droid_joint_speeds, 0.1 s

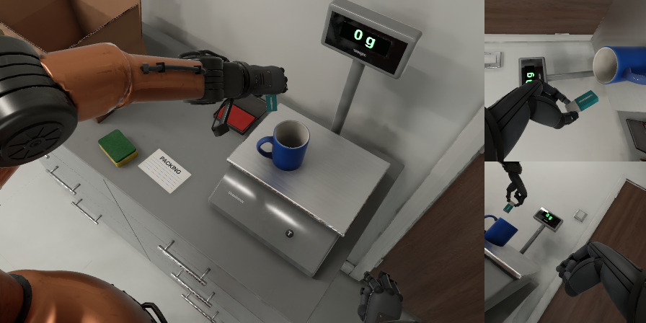R joints 27 49 -28 116 -63 -95 19, 472 -333 1035, 71 41 -58, 61 6 79, 0, tips 18 37 68, 15 40 105, 5 36 63, -8 33 56. L joints -49 56 -48 93 -39 -15 6, 654 15 1137, 57 33 -75, -63 77 -14, 8, tips 13 -25 104, 13 -54 105, 5 -38 53, -8 -36 47. Torso joints 230. Camera 174 -274 1705, 44 33 -83, 61 -79 1

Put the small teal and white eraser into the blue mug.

[0.00, 0.01, 0.00, 0.00, 0.00, 0.00, -0.01, 1.00, 0.000, 0.000, 0.000, 0.000, 0.000, 0.000, 0.000, 0.000, 0.000, 0.000, 0.000, 0.000, -0.20, 0.24, -0.05, -0.13, -0.05, -0.04, -0.35, 1.00, 0.000, 0.000, 0.000, 0.000, 0.000, 0.000, 0.000, 0.000, 0.000, 0.000, 0.000, 0.000, 0.004]
